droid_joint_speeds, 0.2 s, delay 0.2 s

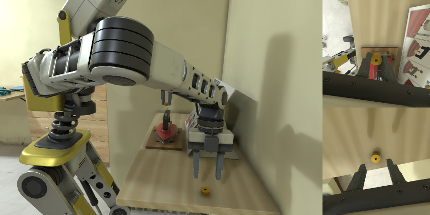R joints 106 42 -121 98 -84 74 -34, 461 -233 61, -1 -11 -99, 100 -8 0, 48. L joints 115 72 -112 124 -82 88 123, 350 289 138, 0 1 -100, 95 -31 0, 24. Torso joints 380. Base. Camera 340 -710 363, -2 97 -24, 100 2 2

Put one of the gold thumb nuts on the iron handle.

[0.00, 0.00, 0.00, 0.01, 0.00, 0.00, 0.01, 0.57, -0.09, -0.37, 0.04, 0.01, 0.05, -0.19, 1.03, 1.00, 0.001, 0.000, 0.000, 0.00]
